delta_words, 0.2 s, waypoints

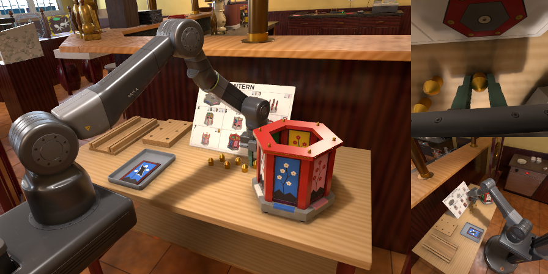R 153 592 955, 0 100 0, 89 0 -45, 23. Base. Camera 610, -3 44 90, 100 7 0

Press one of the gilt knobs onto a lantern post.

R right 1 up 6 tipaway 0 close 23 B500500500
